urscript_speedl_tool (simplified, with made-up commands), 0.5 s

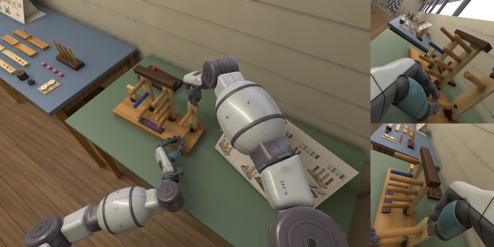R 15 629 569, -2 100 0, -46 0 89, 0, tips 19 51 152, 25 63 155, 9 56 78. L -50 778 467, 51 31 80, 84 1 -54, 6, tips 21 -43 153, 34 -66 154, 9 -73 153. Base. Camera 1637, -2 81 59, 100 3 0

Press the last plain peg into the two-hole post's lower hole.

right: speedl(in_tool([0.000, 0.000, 0.000, 0.00, 0.00, 0.00]), a=5)
right: rq_move(255)
right: set_thumb([0.000, 0.000, 0.000])
right: set_index([0.000, 0.000, 0.000])
right: set_middle([0.000, 0.000, 0.000])
left: speedl(in_tool([-0.003, -0.003, 0.007, 0.00, 0.00, 0.00]), a=5)
left: rq_move(255)
left: set_thumb([0.000, 0.000, 0.000])
left: set_index([0.000, 0.000, 0.000])
left: set_middle([0.000, 0.000, 0.000])
set_base([0.000, 0.000, 0.000])
